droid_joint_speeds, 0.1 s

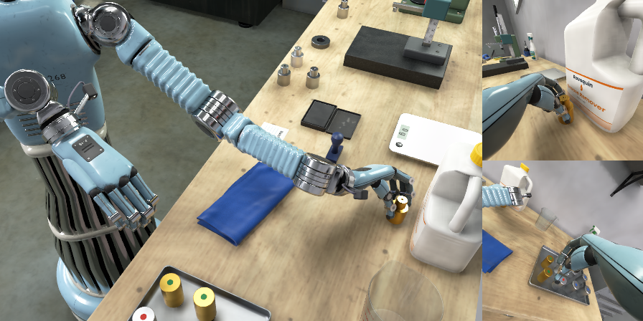R joints 98 37 -68 108 -122 70 -115, 516 142 213, 0 0 -100, 84 55 0, 30, tips 16 66 127, 25 112 127, 6 113 127, -11 113 122, -27 116 106. L joints 44 41 15 48 -29 -74 109, 569 692 42, 51 25 -82, 41 -91 -3, 33, tips 15 -66 127, 25 -116 128, 7 -115 127, -11 -109 123, -28 -111 106. Torso joints 403. Camera 1033 177 825, -66 22 -72, 32 95 -1

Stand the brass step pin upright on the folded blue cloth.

[0.00, -0.01, -0.01, -0.03, 0.00, -0.01, -0.02, 0.72, 0.000, 0.000, 0.000, 0.000, 0.000, 0.000, 0.000, 0.000, 0.000, 0.000, 0.000, 0.000, 0.000, 0.000, 0.000, -0.71, 0.09, 0.27, 1.56, 0.58, -0.41, -0.79, 0.83, 0.000, 0.000, 0.000, 0.000, 0.000, 0.000, 0.000, 0.000, 0.000, 0.000, 0.000, 0.000, 0.000, 0.000, 0.000, 0.000]
